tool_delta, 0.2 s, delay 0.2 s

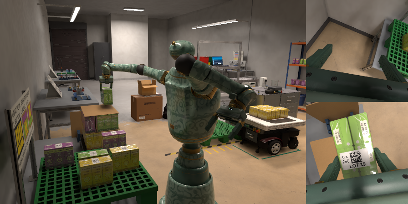R -404 322 1932, -13 94 32, 93 0 38, 75. L 269 323 879, -63 66 -42, -56 0 83, 110. Base. Camera 838, 0 22 98, 100 0 0

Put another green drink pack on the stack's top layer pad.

R498500499500501500488 L499499500500500500500 B500500500
